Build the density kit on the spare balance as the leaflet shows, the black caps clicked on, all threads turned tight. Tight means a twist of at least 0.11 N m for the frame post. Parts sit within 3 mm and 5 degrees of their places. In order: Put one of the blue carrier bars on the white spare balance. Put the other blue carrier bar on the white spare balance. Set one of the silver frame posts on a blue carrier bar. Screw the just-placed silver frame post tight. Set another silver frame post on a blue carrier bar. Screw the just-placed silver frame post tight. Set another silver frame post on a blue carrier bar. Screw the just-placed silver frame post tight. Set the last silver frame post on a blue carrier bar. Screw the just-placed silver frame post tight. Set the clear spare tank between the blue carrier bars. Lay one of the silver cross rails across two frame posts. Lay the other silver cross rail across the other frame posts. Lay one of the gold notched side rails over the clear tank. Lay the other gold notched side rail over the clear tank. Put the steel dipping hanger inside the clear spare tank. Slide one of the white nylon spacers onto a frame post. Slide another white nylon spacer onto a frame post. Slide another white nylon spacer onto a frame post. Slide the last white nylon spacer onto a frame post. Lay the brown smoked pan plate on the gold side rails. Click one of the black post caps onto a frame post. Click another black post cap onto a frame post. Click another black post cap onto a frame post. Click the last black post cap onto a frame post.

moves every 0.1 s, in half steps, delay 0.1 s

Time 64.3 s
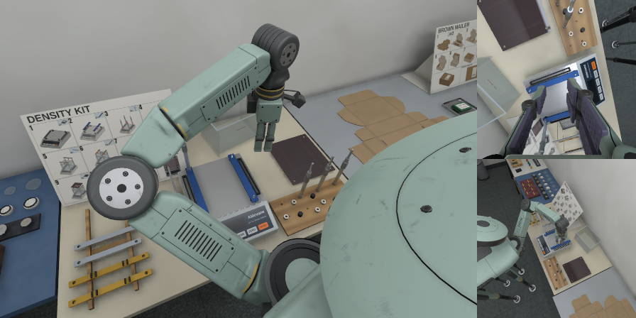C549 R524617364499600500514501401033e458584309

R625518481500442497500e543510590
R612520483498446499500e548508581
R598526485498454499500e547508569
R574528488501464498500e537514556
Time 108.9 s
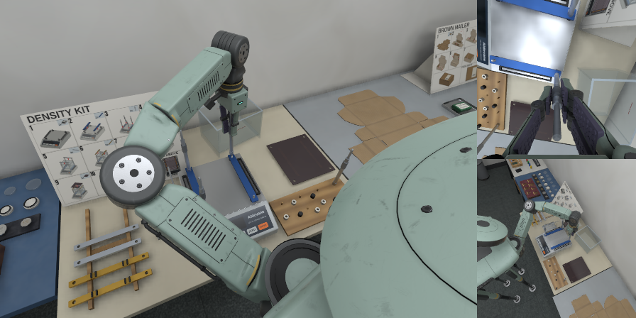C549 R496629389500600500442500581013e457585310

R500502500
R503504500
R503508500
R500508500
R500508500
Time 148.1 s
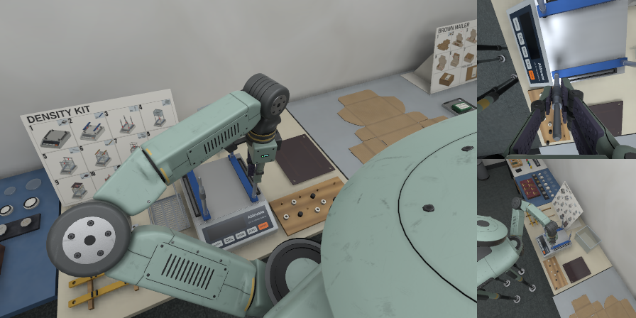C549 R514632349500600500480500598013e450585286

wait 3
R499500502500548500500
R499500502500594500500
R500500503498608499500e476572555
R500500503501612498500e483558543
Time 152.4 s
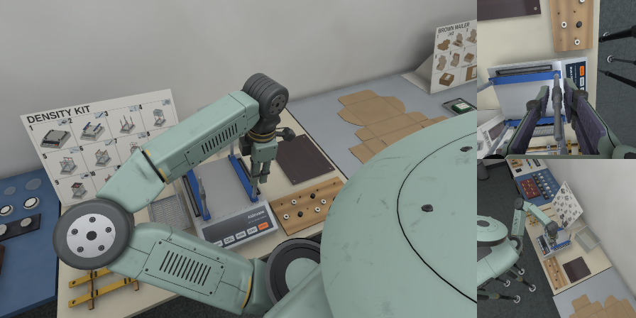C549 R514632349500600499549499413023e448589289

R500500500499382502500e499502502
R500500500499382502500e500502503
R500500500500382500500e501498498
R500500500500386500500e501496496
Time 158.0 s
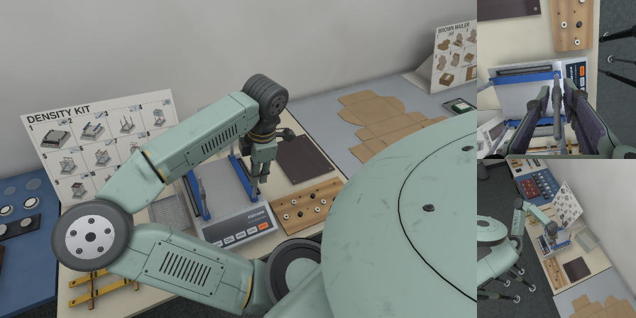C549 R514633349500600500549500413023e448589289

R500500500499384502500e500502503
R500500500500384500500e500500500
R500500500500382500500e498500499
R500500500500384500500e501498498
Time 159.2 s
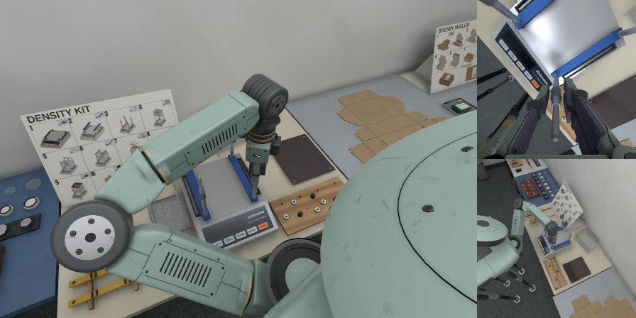C549 R514633349500600500497500600023e450586287

R500500500500432500500
R500500500500478500500e500500497
hold
R500500500500500500500
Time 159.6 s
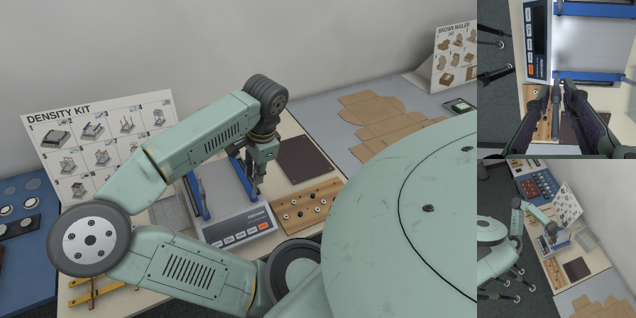C549 R514633349500600500457500590023e451584286

hold
R500500500500508500486
R500500500500550500500
R500500500501594498500e474562544
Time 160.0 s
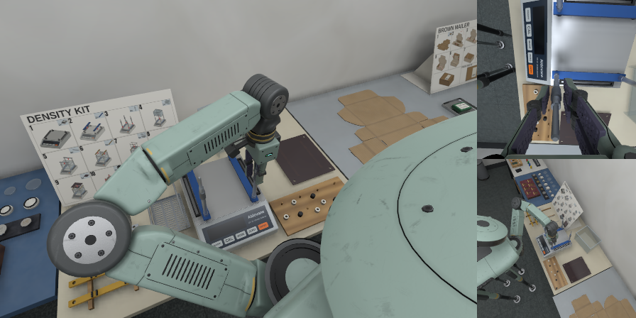C549 R514633349500600500459500591021e450585286

R500500500501614498500
R499500502500616500500e486554543
R500500503500616500500e494526523
R500500503500614500494e498508509
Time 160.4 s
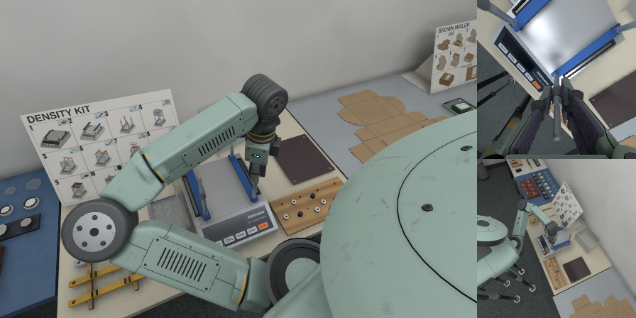C549 R514633349500600499536500593014e446597295

R500500503501616498500e499506504
R499500502501618498500e501496496
R502500501501616498500e501492493
R502500501501618498500e500498497
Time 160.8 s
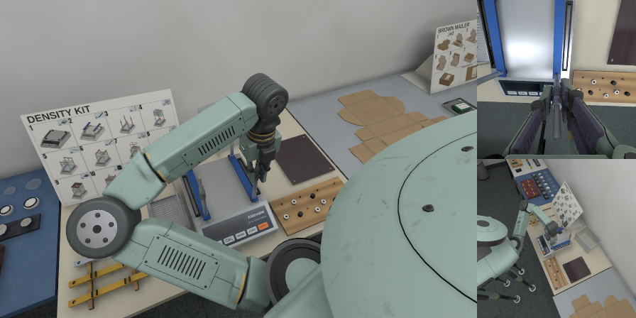C549 R514633349500600499598500522013e446598296

R502500501501618498500e498502499
R500500500501616498500e500500497
R500500500501618498500e500500497
R500500500500618497500e498502499
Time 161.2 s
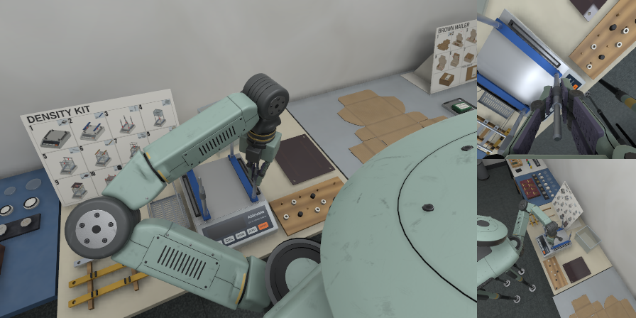C549 R514633349500600500578500438013e446598296

R500500500500616497500e500502500
R500500500500618500500e500504503
R500500500500618500500e499506504
R500500500500618500500e499502502
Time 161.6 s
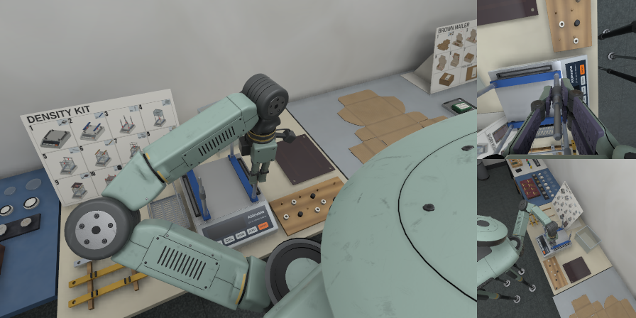C549 R514633349500600500501500400013e446599296

R500500500500616500500e500498500
R500500500500618500500e500498497
R500500500500620500500e499496494
R500500500500618497500e499496494
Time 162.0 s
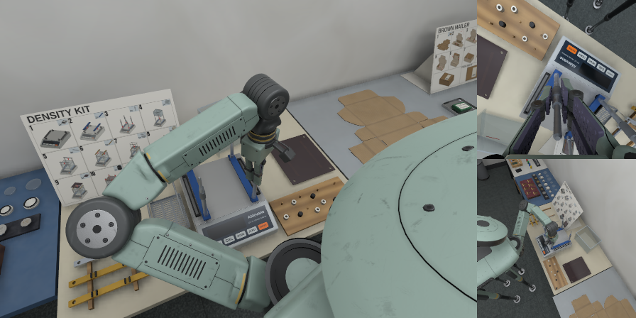C549 R514633349500600500423500436013e446598296

R500500500500616497500e499498494
R499500502500618500500e498500499
R499500502500616500500e495516512
R499500502501600498510
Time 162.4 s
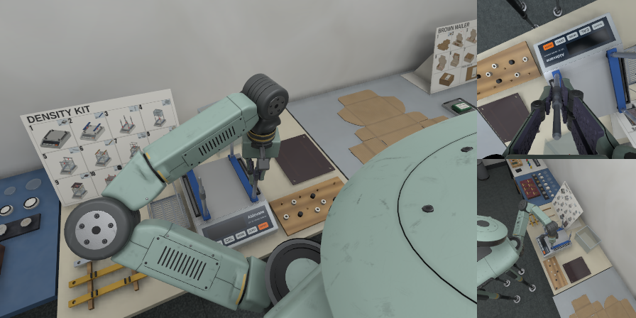C549 R514633349500600499400500508013e446598296

R499500502500518500509
R500500500500432500500e508456465
R501500498500390500500
R500500500500382500500
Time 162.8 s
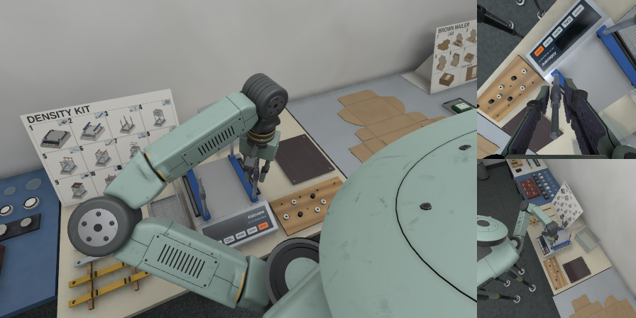C549 R514633349500600499403500524023e446598296

R500500500500382500500e514460470
R500500500500384500500e502494494
R500500500500384500500e497506503
R500500500500384500500e499502502
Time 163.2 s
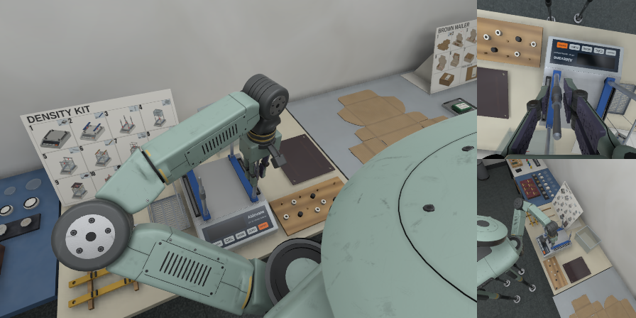C549 R514633349500600500428500431023e448589289

R500500500499386502500e501496498
R500500500499384502500e501498498
R500500500500382500500e500502500
R500500500500384500500e497506503
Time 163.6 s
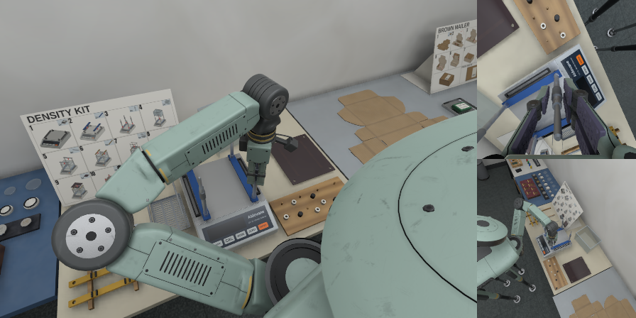C549 R514633349500600499507499400023e449589289

R500500500500382500500e497506503
R500500500500384500500e499504502
R500500500499384502500e501496498
R500500500499384502500e504490495
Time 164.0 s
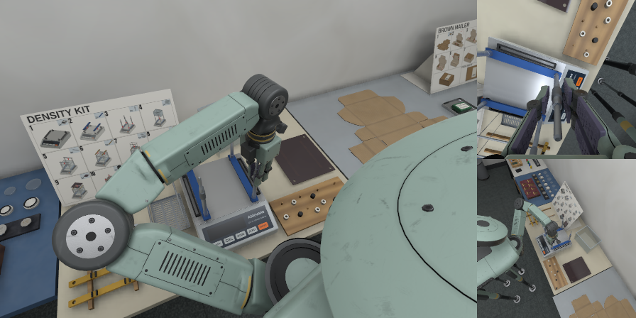C549 R514633349501600500575499434023e448590289

R500500500500380500500e499502502
R500500500500380500500e497506503
R500500500500384500500e501500498
R500500500499384502500e503496497
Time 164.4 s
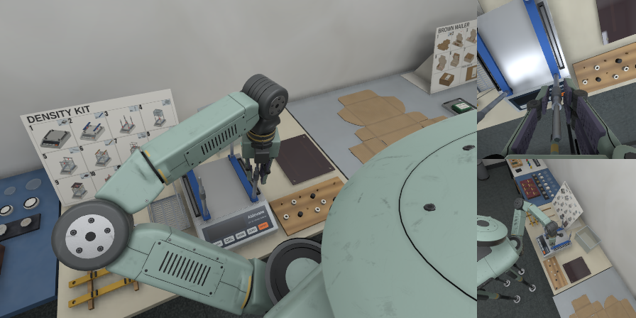C549 R514633349501600500599500517023e448589289

R500500500499382502500e501496498
R500500500500382500500e500500500
R500500500500384500500e497504503
R500500500499382502500e500498500
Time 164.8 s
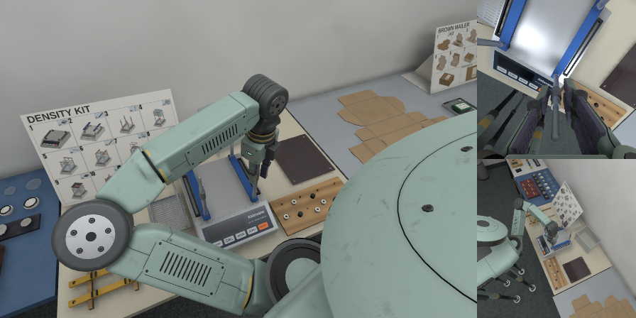C549 R514633349501600500540500592023e448589289

R500500500499382502500e510476485
R500500500500392500500
R500500500500432500500
R500500500500476500500
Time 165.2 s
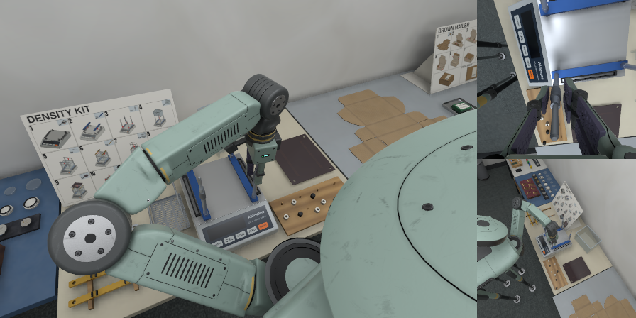C549 R514633349500600500461500592023e452582284

hold
hold
R501500498500550500486e480538525
R501500498500600500500
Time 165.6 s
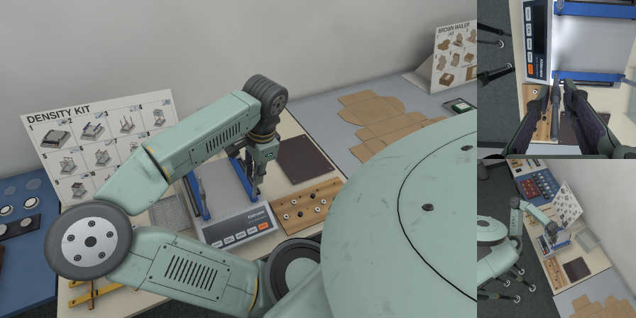C549 R514633349500600500461500592023e451584286

R499500502500616500500
R499500502500618500500e476576555
R499500502501618498500e487552538
R499500502501618498500e497518513
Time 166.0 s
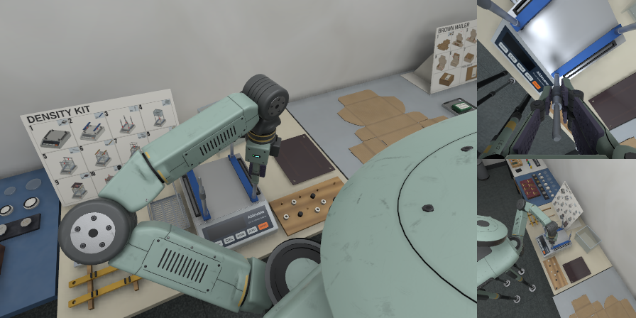C549 R514633349500600499546500589014e446599296

R502500501500614500494e500498500
R500500503500618500500e500498500
R502500501501616498500e500500500
R502500501501616498500e501492493
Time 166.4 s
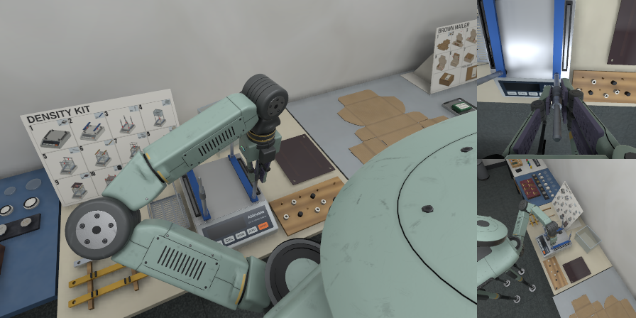C549 R514633349500600499598500521013e446599296

R502500501501616498500e501492493
R500500500501618498500e498502499
R500500500501616498500e499506502
R500500500501616498500e499506502
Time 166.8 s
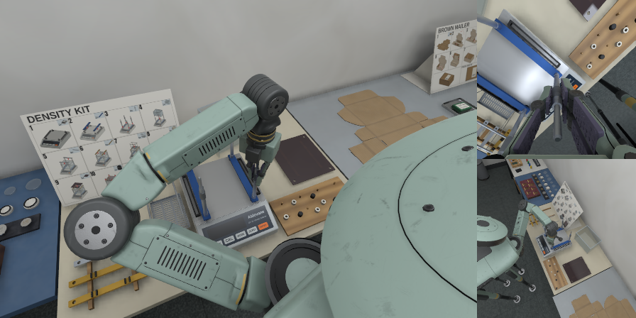C549 R514633349500600499584500446013e446598296

R500500500501616498500e502502501
R500500500500618500500e500498500
R500500500500618500500e501496498
R500500500500616500500e500500500
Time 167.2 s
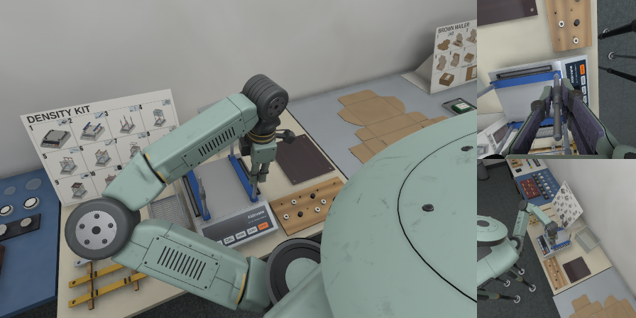C549 R514633349500600500512500401013e446598296

R500500500500616500500e500500500
R500500500500620500500e499502502
R500500500501614498500e499506502
R500500500500616497500e499506502
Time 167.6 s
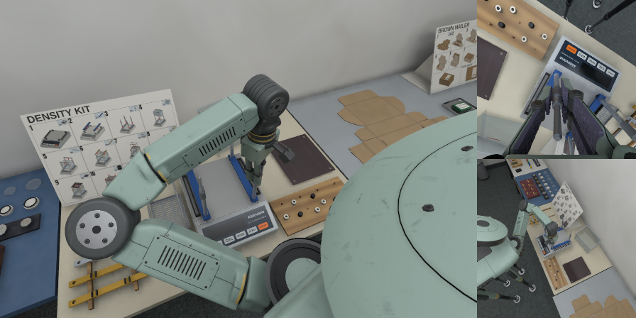C549 R514633349500600500423500436013e446599296

R500500500500616500500e499502502
R500500500500618500500e500498500
R499500502501616498500e499508504
R499500502501600498510e498512506
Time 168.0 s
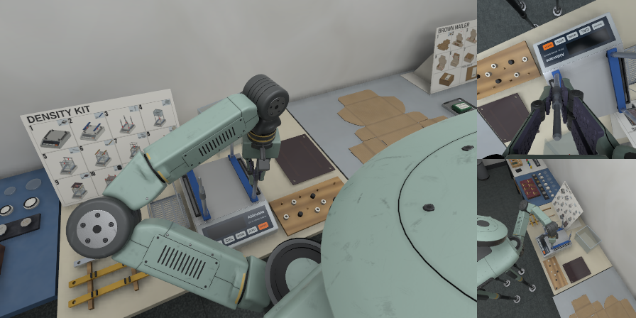C549 R514633349500600499402500518013e445600297

R499500502500522500509
R500500500500434500500e510450462
R501500498500394500500
R498500499500386500500e515454463
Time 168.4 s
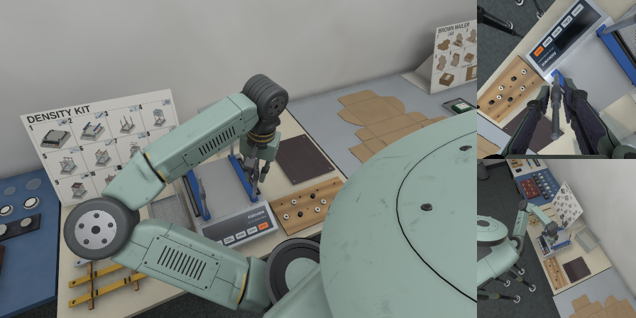C549 R514633349500600500403500525023e446595294

R499500502500386500500e506484487
R500500500500386500500e500498497
R500500500500390500500e500500500
R500500500500386500500e501498498
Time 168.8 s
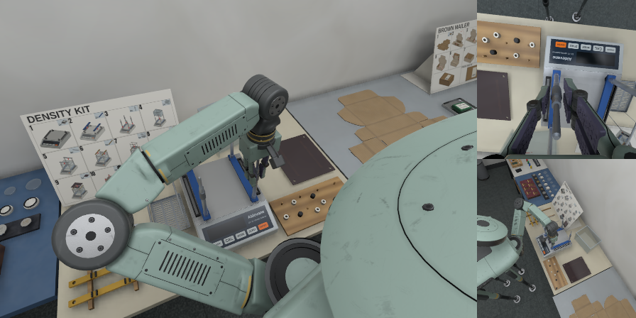C549 R514633349500600500424500435023e448589289

R500500500500388500500e497506503
R500500500500388500500e498508506
R500500500500388500500e500502500
R500500500500386500500e501498498
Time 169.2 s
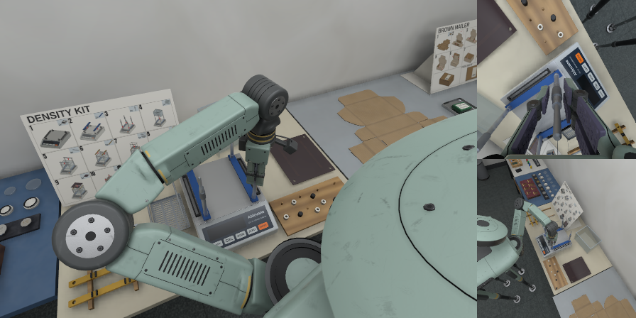C549 R514633349500600500489500401023e448590290

R500500500500386500500e500500500
R500500500500388500500e500502503
R500500500499386502500e500502503
R500500500499384502500e502498501
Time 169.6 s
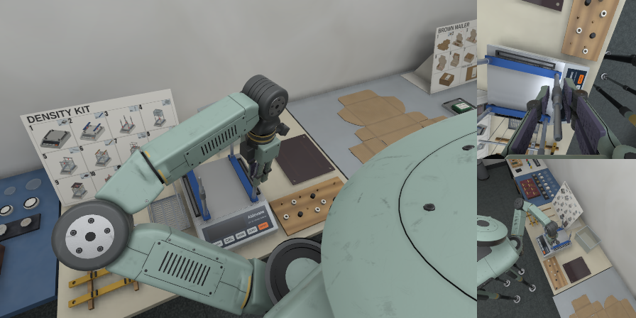C549 R514633349500600500575500434023e448590290

R500500500500388500500e501498498
R500500500500390500500e500498497
R500500500500390500500e500498497
R500500500500388500500e501498498
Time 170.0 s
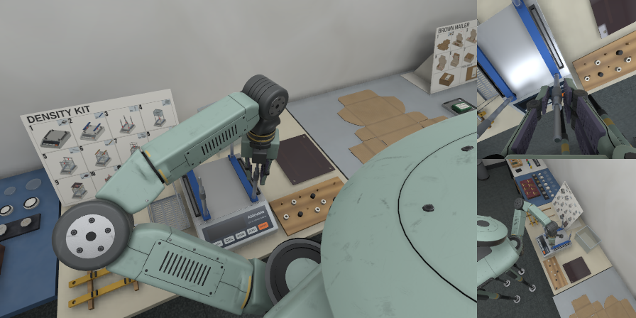C549 R514633349500600500599500514023e448589289

R500500500500388500500e500500500
R500500500499388502500e500500503
R500500500499388502500e500502503
R500500500500386500500e500502500
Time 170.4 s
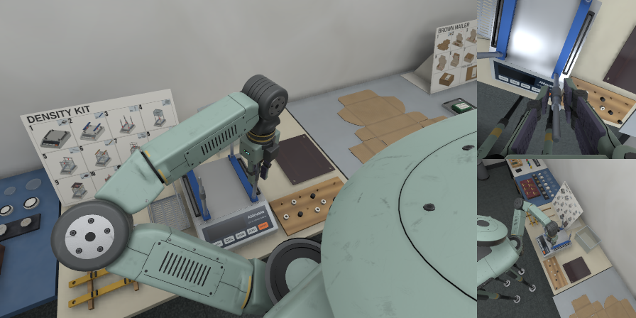C549 R514633349500600499555500584023e448589289

R500500500500386500500e506484487
R501500498500394500500e506484489
R501500498500436500500e502500501
R499500502500478500500
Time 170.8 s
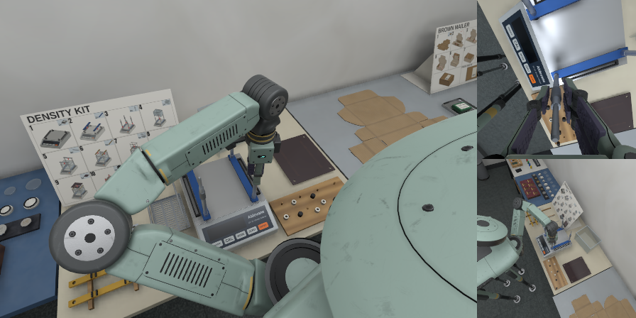C549 R514633349500600500479500598023e449588288

R499500502
hold
R500500500500500500484
hold
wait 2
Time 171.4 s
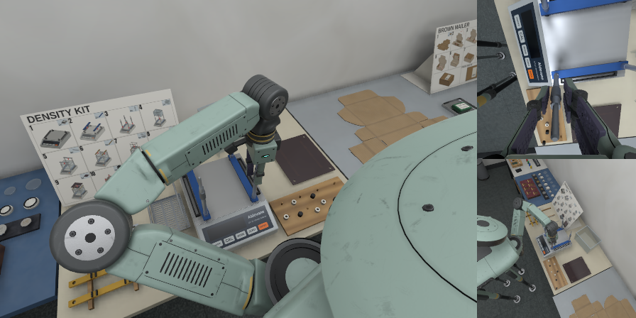C549 R514633349500600500475500597023e449587288

hold
hold
hold
hold
hold
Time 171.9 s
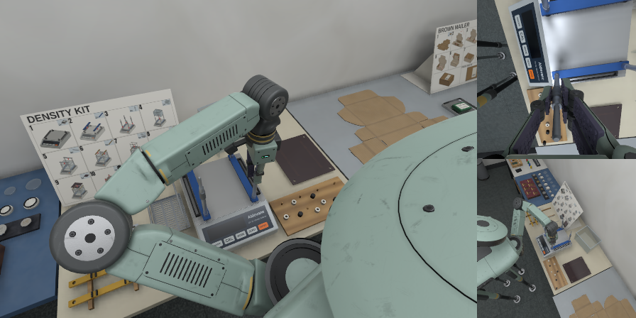C549 R514633349500600500475501597014e449588288

hold
R499500502500508500500
R499500502500548500500
R500500503500590500500e480558543
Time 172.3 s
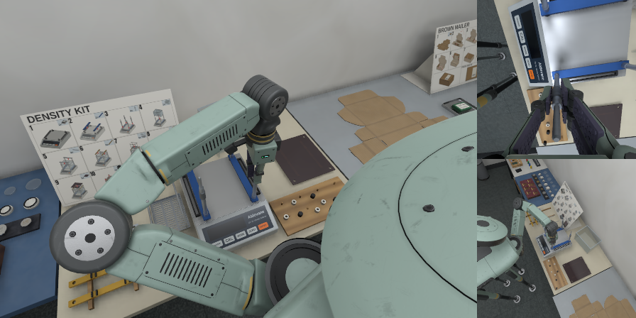C549 R514633349500600499477501597013e449588288

R500500503501608498500
R500500503501614498500e489542530
R500500503501614498500e496512507
R502500501501614498500e500498497
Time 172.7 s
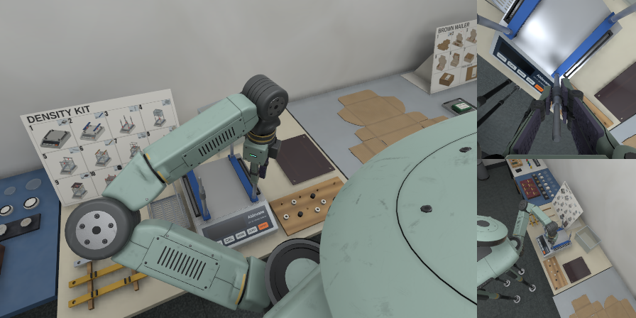C549 R514633349500600499558501581013e446599296

R502500501501614498500e500498497
R502498501501614498500e500498497
R502498501501614498500e500498497
R500498500500612497500e498502499
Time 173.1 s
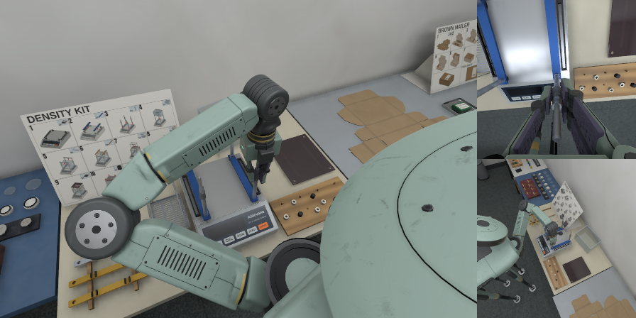C549 R514633349499600499600501508013e446598296

R500498500500610497500e497506500
R500498500500612497500e500502500
R500498500500610497500e500500497
R500498500500614497500e500500497
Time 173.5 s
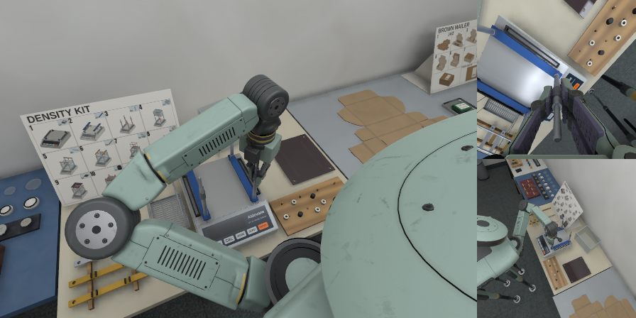C549 R514633349500600500573500431013e446598296

R500498500498614499500e500496497
R500498500500612500500e499504504
R500498500500612500500e498510509
R500498500500614500500e499504504
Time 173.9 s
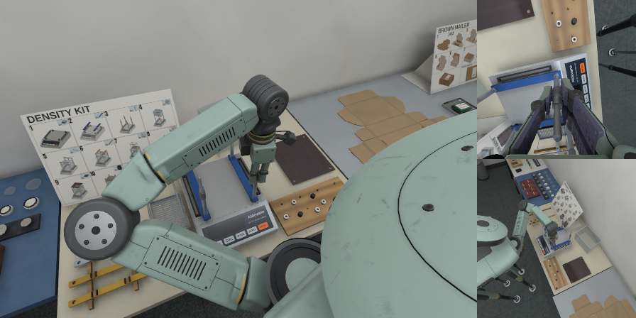C549 R514633349500600500507500400013e446598296

R500498500500610500500e500496497
R500498500498612499500e500496497
R500498500498612499500e501494496
R499498502501612498500e501498496
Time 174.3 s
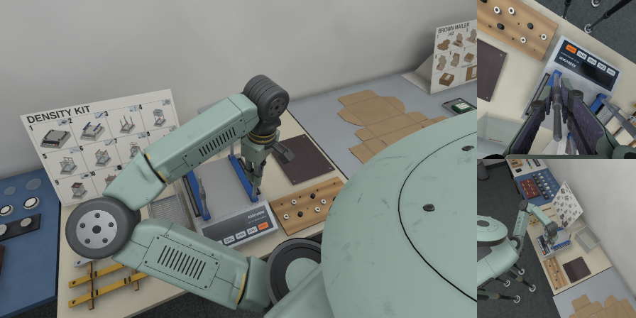C549 R514633349500600499422500437013e446598296

R499498502501616498500e498502499
R499498502500610500500e498506506
R499498502500578500500
R499500502502544501500e499504502
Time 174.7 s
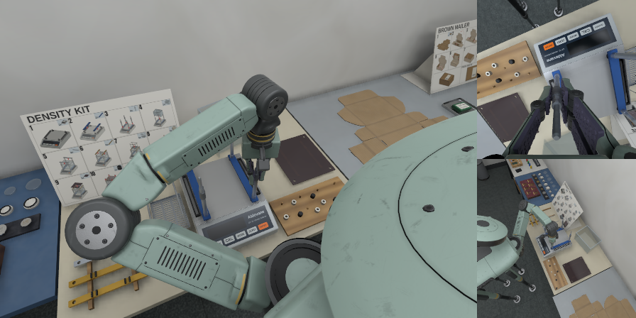C549 R514633349500600499401500512014e445600297

R499500502503520500500
hold
R499500502500510500500e501494496
R499500502500516500500e502490494
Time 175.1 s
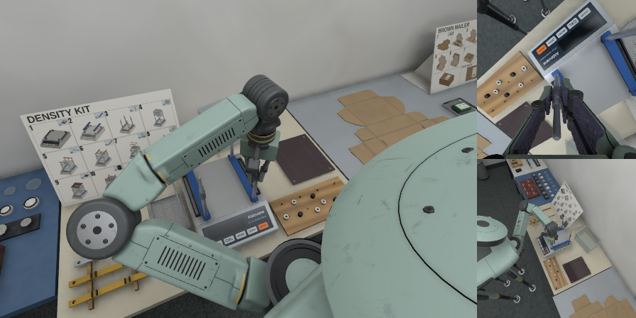C549 R514633349500600500403501526013e446599296

R499500502500518500500
R499500502500518500500
hold
hold
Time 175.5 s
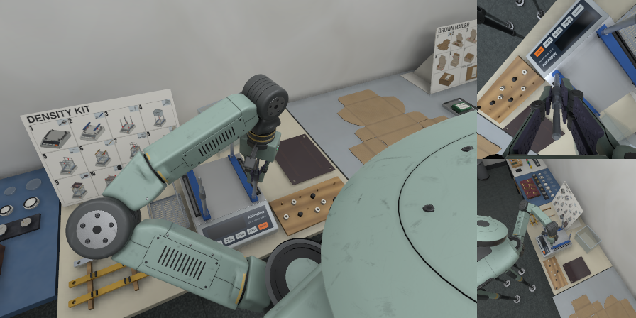C549 R514633349500600499407501538013e445599297

R500500500
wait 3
R500500500500500500520
hold
hold
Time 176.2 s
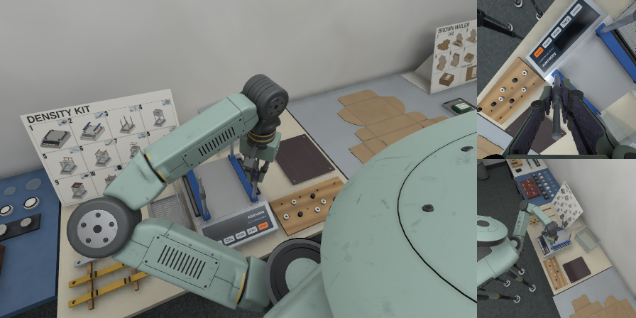C549 R514633349500600499407501538018e445600297

hold
hold
hold
hold
R500490500500498500500
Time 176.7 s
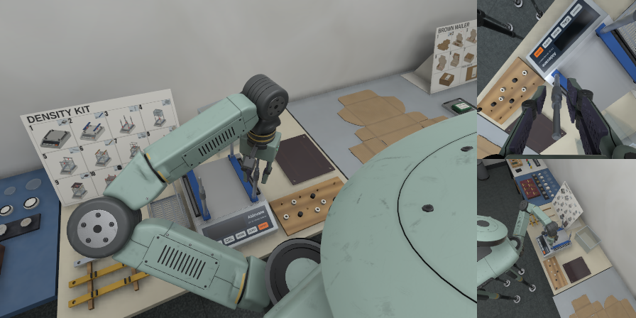C549 R514633349500600499407501538033e445600297

R499474502502496501500
R499448502502488501500
R500426500500482500500
R500420500500480500500e522448489
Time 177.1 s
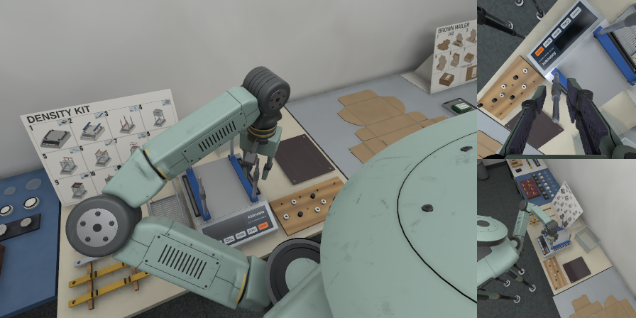C549 R514625349500600500405500532033e448593296

R500424500500482500500e523450488
R493442512500482500500e518462494
R484462529500484500500e513476503
R470482553500482500500e511486515
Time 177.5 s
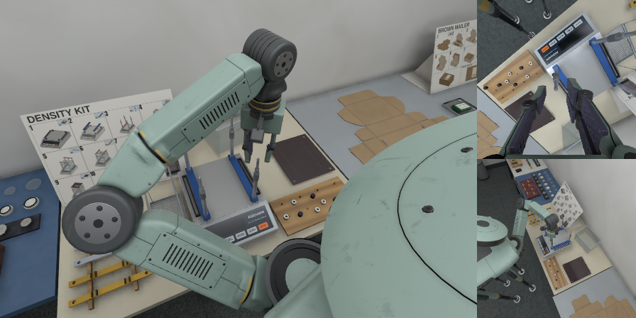C549 R513610351500600500402500518033e452585295

R457494578500476500500e512492523
R447500593500474500500e515494533
R442502602502472501500e517494542
R441502604502472501500e520494548
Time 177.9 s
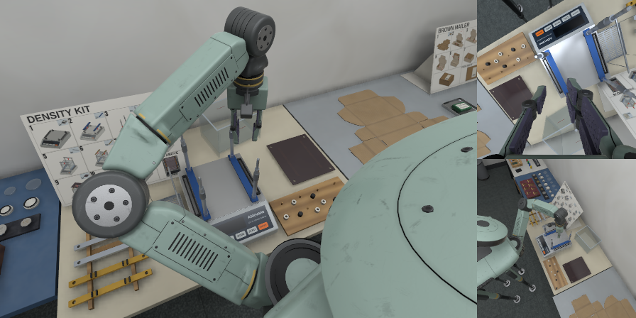C549 R503609368501600499400501500033e455583303

R441502604502472501500
R439504605502470501500
R442508605503470503496
R441518604503468503500
